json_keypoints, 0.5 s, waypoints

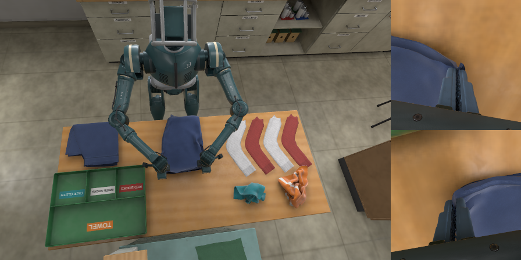R 573 -117 65, -1 0 -100, -100 0 1, 4. L 567 124 62, 0 0 -100, 100 0 0, 3. Base. Camera 836 -60 1323, -37 12 -92, 12 99 8
{"right": {"points": [573.9, -117.1, 185.3, 584.9, -117.0, 65.2, 561.1, -117.0, 65.4]}, "left": {"points": [566.8, 123.8, 181.9, 578.3, 123.8, 61.9, 554.8, 123.9, 61.9]}, "base": [0.0, 0.0, 0.000]}

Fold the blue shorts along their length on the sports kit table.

{"right": {"points": [537.8, -118.2, 234.5, 547.3, -118.1, 114.4, 527.1, -118.1, 114.5]}, "left": {"points": [534.0, 122.7, 232.6, 546.7, 122.6, 112.6, 521.4, 122.8, 112.6]}, "base": [0.1, 0.1, 0.000]}
